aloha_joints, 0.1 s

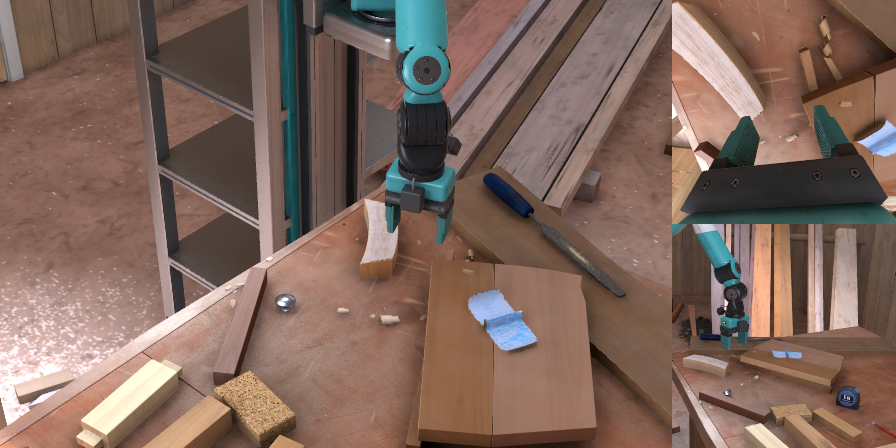R joints 44 48 107 0 24 25, 554 -412 100, 1 0 -100, 94 35 1, 68. Torso joints 830. Camera 1390 -1536 1137, -54 60 -60, 74 67 0
[0.769, 0.844, 1.867, -0.003, 0.423, 0.443, 0.73, 0.830]

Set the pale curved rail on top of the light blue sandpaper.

[0.821, 0.795, 2.019, 0.004, 0.326, 0.224, 0.73, 0.830]
